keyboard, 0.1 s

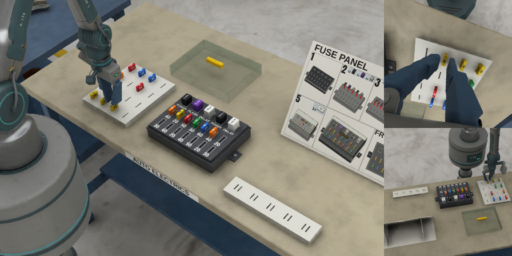R -360 1158 1344, 0 100 -1, -76 0 65, 19. Base. Camera 1221, -6 70 71, 100 8 0

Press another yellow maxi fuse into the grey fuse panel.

-
